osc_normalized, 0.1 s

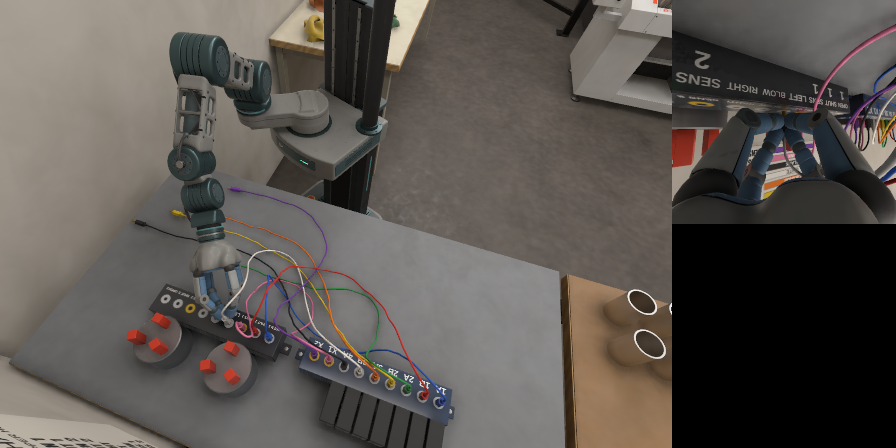R 642 317 79, 46 68 -57, -34 73 59, 8, tips 0 -12 158, 13 0 158, 0 14 158, -14 0 158. Base. Camera 672 662 806, -42 -36 -83, -67 74 2

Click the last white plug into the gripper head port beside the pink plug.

[0.001, 0.002, -0.021, 0.000, 0.000, 0.000, 1.00, 0.000, 0.000, 0.000, 0.000, 0.000, 0.000, 0.000, 0.000, 0.000, 0.000, 0.000, 0.000, 0.000, 0.000, 0.000]
